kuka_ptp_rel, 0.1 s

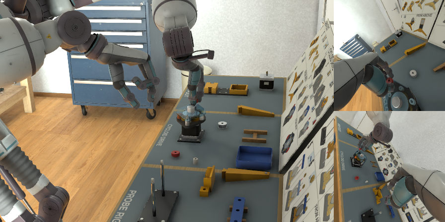R joints 86 85 -49 130 77 -52 3, 618 -334 254, 32 -7 -95, 73 65 20, 10, tips 21 36 153, 24 79 155, 9 55 93. L joints 136 17 -120 100 95 -100 164, 683 56 112, 0 0 -100, -3 -100 0, 15, tips 23 -41 152, 34 -76 154, 8 -76 153. Torso joints 441. Base. Camera 950 -1467 691, -21 90 -37, 98 22 -4

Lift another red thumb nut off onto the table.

L: PTP_REL {A1 0.03, A2 0.05, A3 0.02, A4 -0.05, A5 -0.01, A6 -0.05, A7 -0.11}
L: GRIP(0.1)
L: SET_middle({middle_x 0.0, middle_y -0.1, middle_z 0.9})
